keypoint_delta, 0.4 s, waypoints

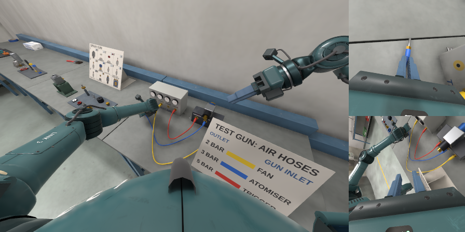R 192 240 299, -71 69 14, 65 57 50, 29. L -210 558 556, -45 74 50, 75 1 66, 6. Base. Head 3 47. Camera 574, 0 73 68, 100 0 0

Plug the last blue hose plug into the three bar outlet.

R500500500 L497501501517502511487502485 B500500500 E500500
